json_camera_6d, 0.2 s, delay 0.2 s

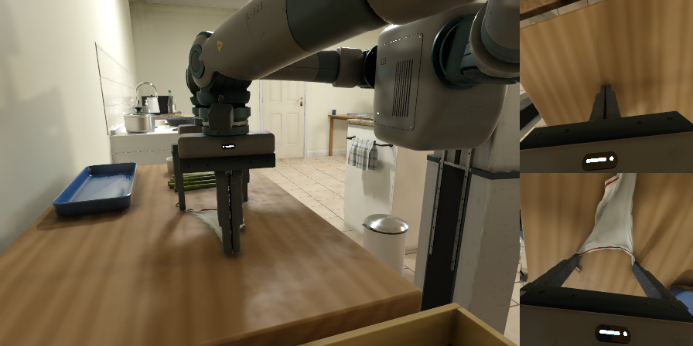R -102 59 684, 2 97 24, -94 10 -33, 127. L -43 105 468, 2 97 25, -98 7 -19, 2. Base. Camera 235, -2 -97 -24
{"right": {"position": [-0.102, 0.059, 0.684], "rotation": [0.348, 0.216, -0.912, -0.937, 0.098, -0.334], "gripper": 0.127}, "left": {"position": [-0.043, 0.105, 0.468], "rotation": [0.200, 0.244, -0.949, -0.980, 0.069, -0.188], "gripper": 0.002}, "base": [0.000, 0.000, 0.000]}

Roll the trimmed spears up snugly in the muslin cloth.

{"right": {"position": [-0.102, 0.063, 0.687], "rotation": [0.347, 0.223, -0.911, -0.938, 0.101, -0.332], "gripper": 0.128}, "left": {"position": [-0.047, 0.107, 0.477], "rotation": [0.200, 0.243, -0.949, -0.980, 0.069, -0.188], "gripper": 0.016}, "base": [0.000, 0.000, 0.000]}
